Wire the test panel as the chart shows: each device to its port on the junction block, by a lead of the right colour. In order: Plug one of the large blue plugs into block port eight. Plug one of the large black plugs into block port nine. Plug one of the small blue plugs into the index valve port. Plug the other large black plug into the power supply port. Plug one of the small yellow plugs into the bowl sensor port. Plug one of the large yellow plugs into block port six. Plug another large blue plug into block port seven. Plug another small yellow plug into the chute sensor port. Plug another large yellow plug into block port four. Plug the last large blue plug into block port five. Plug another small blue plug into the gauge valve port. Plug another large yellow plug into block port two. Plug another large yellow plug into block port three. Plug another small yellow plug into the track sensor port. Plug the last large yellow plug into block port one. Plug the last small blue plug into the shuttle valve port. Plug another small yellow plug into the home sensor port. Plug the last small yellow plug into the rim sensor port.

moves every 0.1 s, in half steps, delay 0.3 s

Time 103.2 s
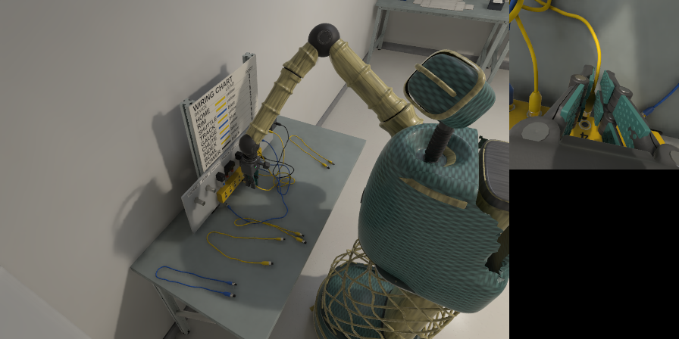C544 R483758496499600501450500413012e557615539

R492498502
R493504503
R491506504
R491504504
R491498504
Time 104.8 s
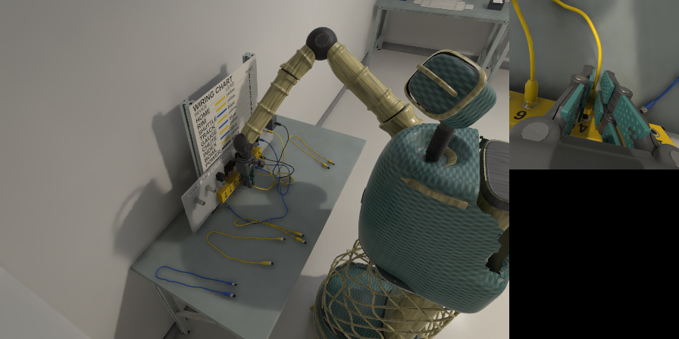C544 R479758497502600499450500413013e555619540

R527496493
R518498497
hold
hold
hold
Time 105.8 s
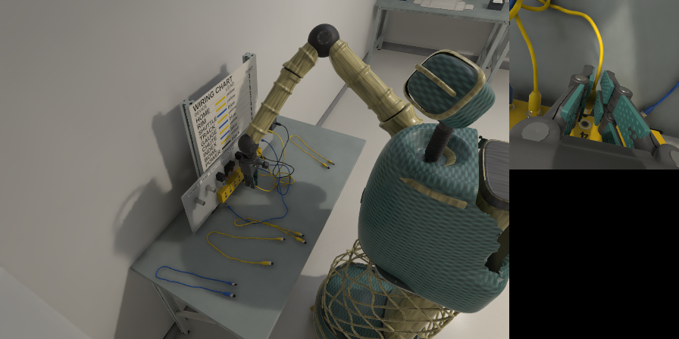C544 R483758496499600500450500414012e557615538

hold
R498500502
R494500503
R493504505
R491506506
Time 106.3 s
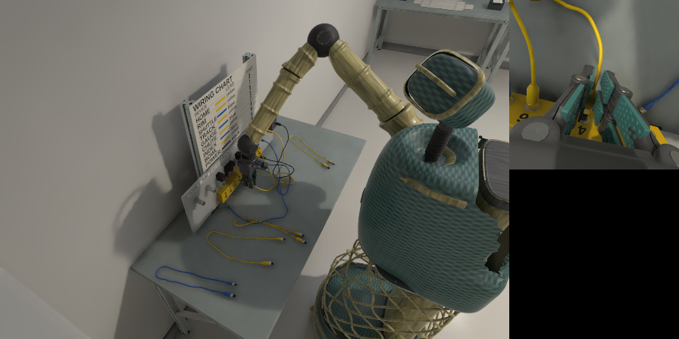C544 R481758496497600502450500413012e556615536

R491502504
R493498503
R494498503
hold
hold
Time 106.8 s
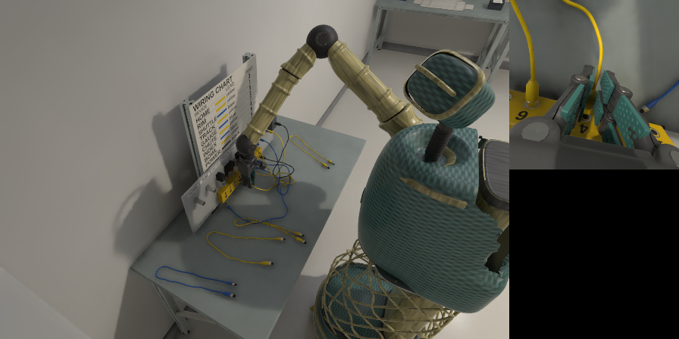C544 R479759497497600502450501413013e556616537

R493498503
R487498507
hold
hold
hold
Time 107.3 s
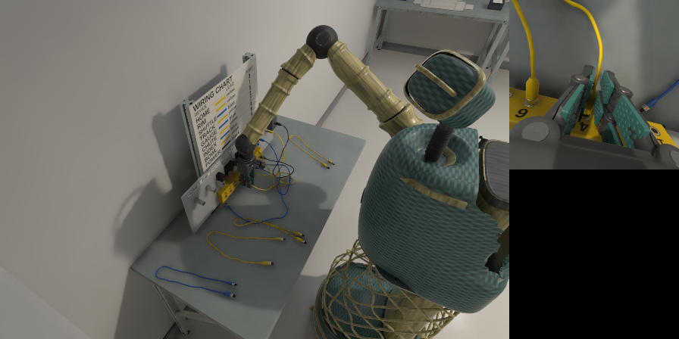C544 R479759497498600502451501413012e555616537

R491498506
R489498506
hold
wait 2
R498498500
R502498498
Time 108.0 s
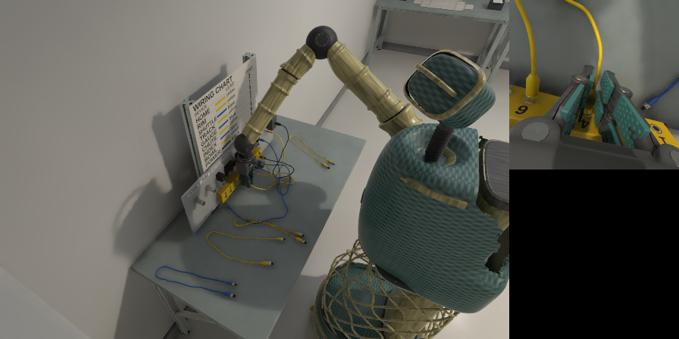C544 R478759498498600502451501413012e555617538

R504498497
hold
hold
R502498500
hold
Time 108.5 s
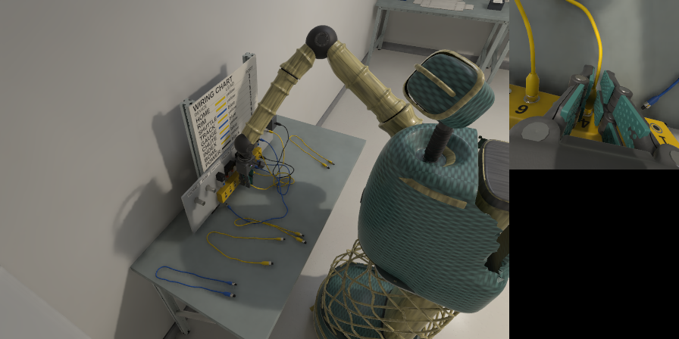C544 R477759498497600502451500413012e555616537

hold
hold
R500500500
hold
hold
hold
R502498500500500500515
hold
R504498497
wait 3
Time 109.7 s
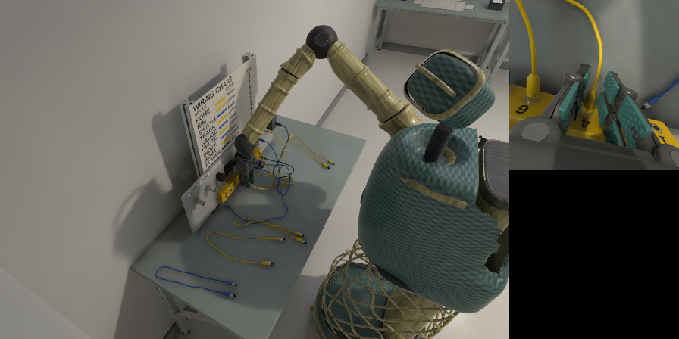C544 R478758498497600502451500413028e555616537

R504492497
R515468491
R526450477500496500500
R532456445500476502500e521470492
R529476417500454500500
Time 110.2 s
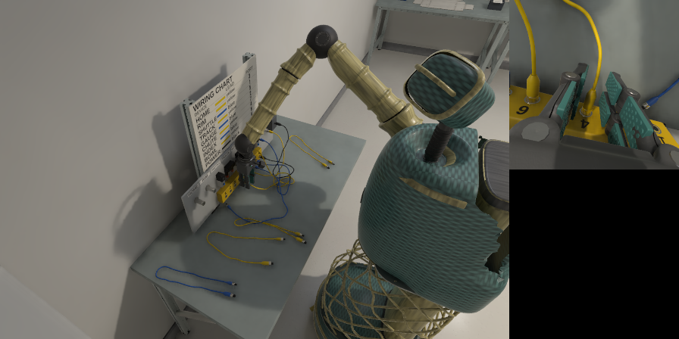C544 R478758497497600502451500413028e556616537

R506494407500438500500
R486502409500430500503e465528488
R479504410500426500500e460540493
R477504411498426502500e460544492
R474506409498426502500e459544486
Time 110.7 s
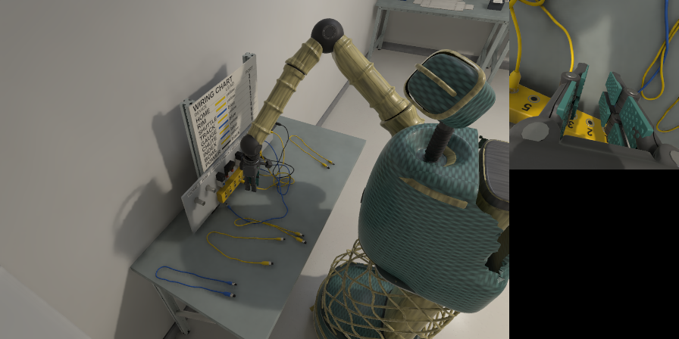C544 R484750482496600501478500402028e558610533

R474504409498428502500e456546484
R477504411498428500500e456548482
R477506411498426500503e455548478
R477506411498426502500e455552476
R476504409496428503500
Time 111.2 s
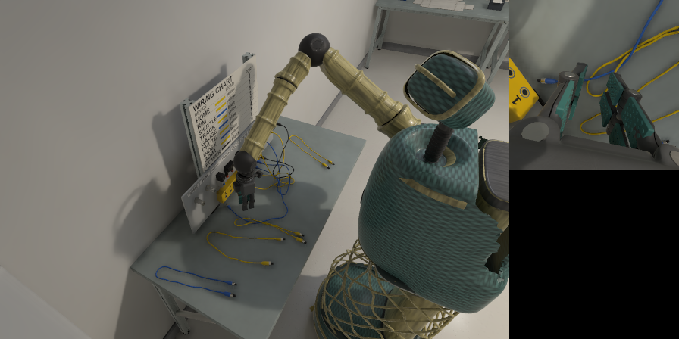C544 R478751457496600498545501411031e547622530

R477504411496428501500
R477506413498426500503e456554462
R477506411498426502500e457556457
R477506411496428503500e458556453
R477504411496428501500e459556449
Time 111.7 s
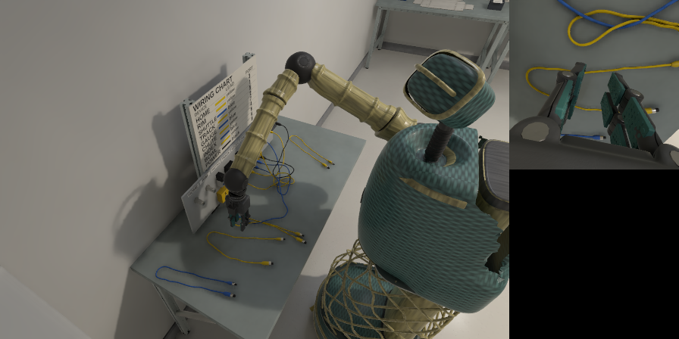C544 R471752433498600494591499459034e534635522

R477504411498426500500e462554442
R476506409498426500500e465554435
R478506408498426500504e466556429
R477504411498426500500e469554426
R477504411498428500505e474548419
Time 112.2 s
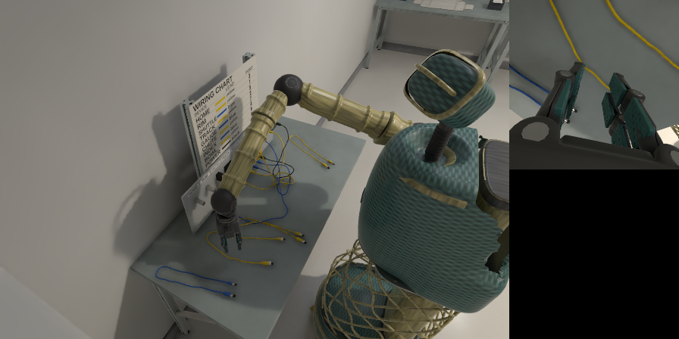C544 R465753409503600493596499527037e523650508

R477506411498428500500e479544414
R479506414498430500500e483542414
R482504426498438500500e489534423
R485504444498452502500e492528438
R492502469498474502500
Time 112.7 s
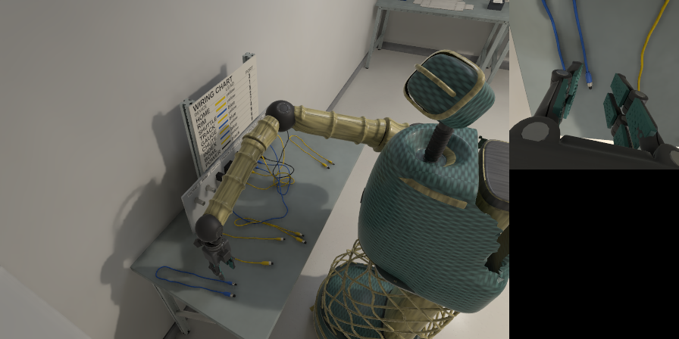C544 R459755385508600496558499582042e515664487

hold
hold
hold
R499526504500500500486
R495552507500500500481
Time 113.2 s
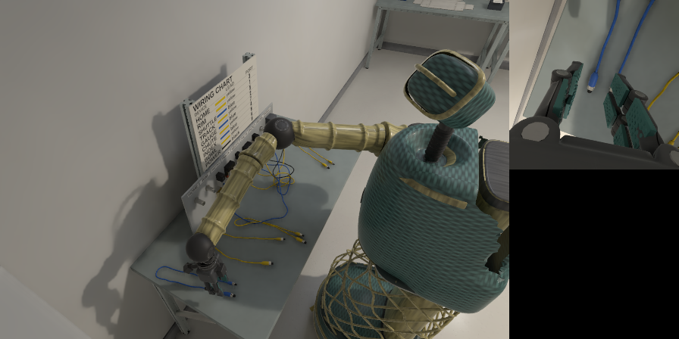C544 R456756373510600498525500597042e513671474

R497558507
R500550502e498528500
R504538501e496528499
R502530502
R500522500
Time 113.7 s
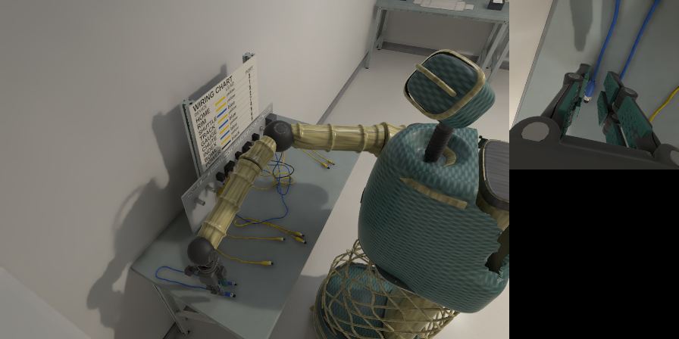C544 R455764374510600498525500597023e513675474

R502516500
R502508500
hold
R502508500500500498490
R502508500500500498490
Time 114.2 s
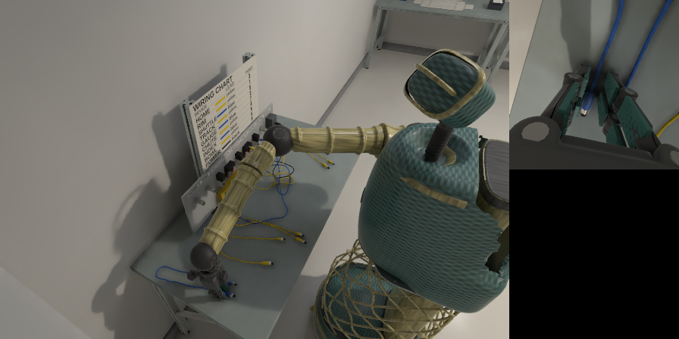C544 R456771374509600498526500597023e512679473

R502508500500500498490
R502508500500500498493
R502508500500500498493
R502508500500500498493
hold
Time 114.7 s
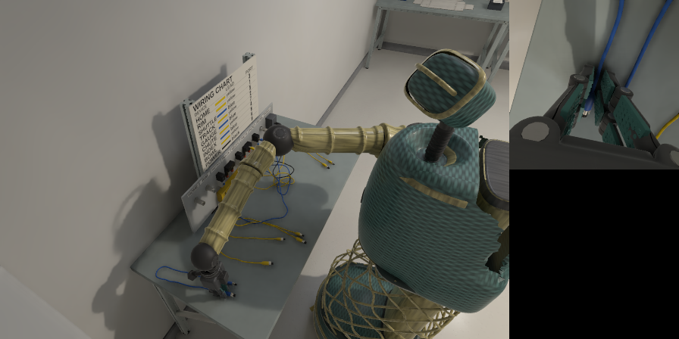C544 R456771374509600498526500597014e512679473

hold
R502478498
R502446502
R507420517500508500500e506452529
R519418537500518500500e508448551
R536446570500534498500e515444589
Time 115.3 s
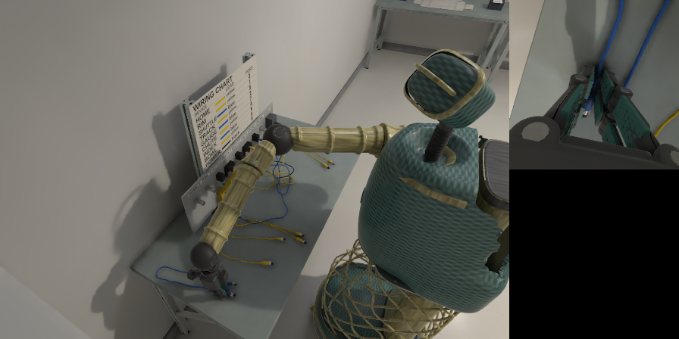C544 R456768374509600498526500597013e512678473

R548478601500550498500e522446616
R555496618500558498500e529454627
R558500621500558498500e536454623
R558502619502558498500e543452616
R560504619502560498500e548456609
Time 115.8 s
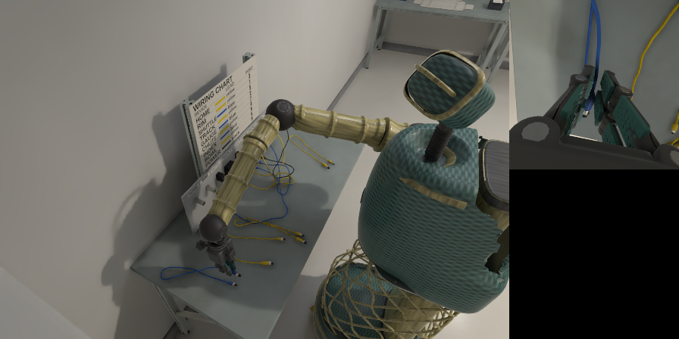C544 R464755391507600495553501585013e516663491

R560504619502560498500e555454605
R558502619500560498500e561454602
R556500620502564498500e565454595
R553496618502568498500e570452588
R546490611502570498500e572448578
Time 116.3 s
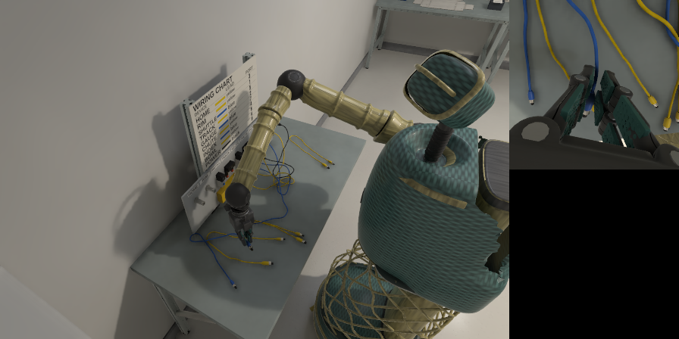C544 R479755423503600492589501545013e528650522

R538482603502572498500e571446564
R530478590502574498500e567448550
R523474579502574498500e563448539
R516470572502572500500e558448527
R511468567502572500500
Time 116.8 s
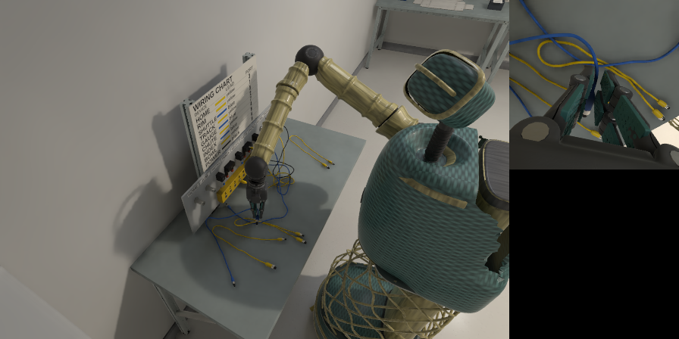C544 R491753452498600491599500483013e547637545

R508466562500572498500
R505462558500572498500e551450509
R505462558502572500500e547452503
R507462556502572500500e546450497
R504462554502574498500e544450494
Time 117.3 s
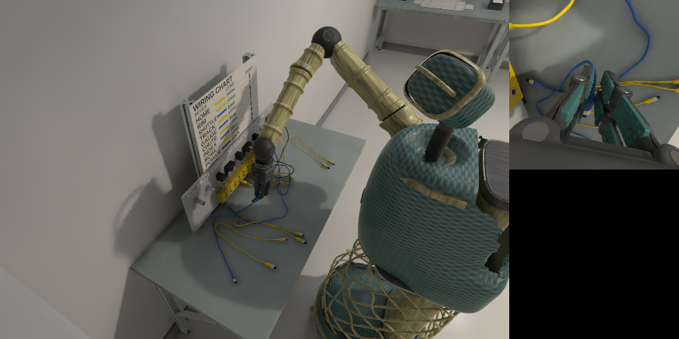C544 R495744471493600493566500425013e563623552

R505462556502574498500e543452492
R505466556502572500500e541454490
R505472556502572500500e536458487
R504498554500570498500
R503534548500564498500
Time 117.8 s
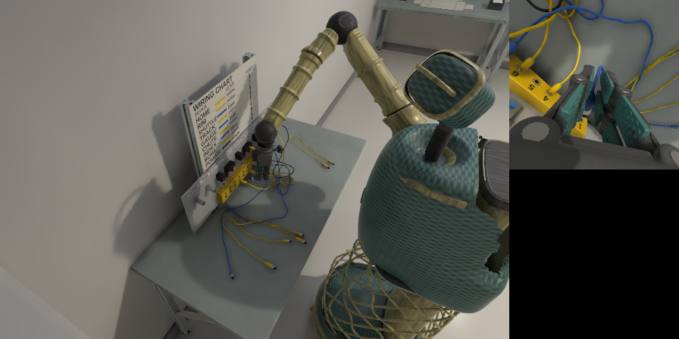C544 R496734486491600500503500400013e576610553

R500578533502542500500e465506476
R497604517502520500500e441530481
R485602515502508500500e437540488
R471578520500504502500e446542494
R464548523e466536503
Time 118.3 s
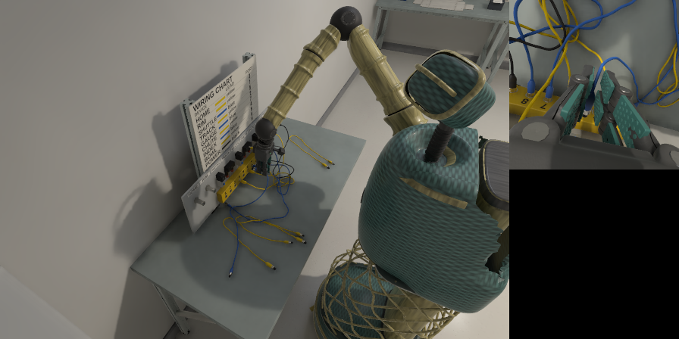C544 R497743498493600504453500412013e577605548

R463522521e481528508
R476504513
R491500504
hold
hold
